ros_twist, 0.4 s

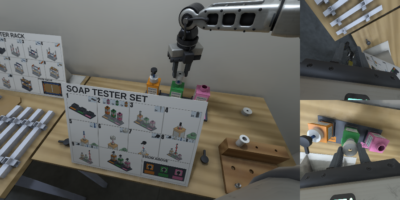R 507 -274 187, 0 0 -100, -13 -99 0, 38. L 438 381 253, 0 0 -100, 35 -94 0, 32. Base. Head -17 49. Camera 115 -23 535, 63 -20 -75, -30 -96 0

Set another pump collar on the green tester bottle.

right_twist: {linear: {x: -0.002, y: -0.002, z: -0.017}, angular: {x: 0.00, y: 0.00, z: 0.00}}
right_gripper: {position: 0.027}
left_twist: {linear: {x: 0.000, y: 0.000, z: 0.000}, angular: {x: 0.00, y: 0.00, z: 0.00}}
left_gripper: {position: 0.032}
cmd_vel: {linear: {x: 0.000, y: 0.000}, angular: {z: 0.000}}
head: {pan: 0.00, tilt: 0.00}
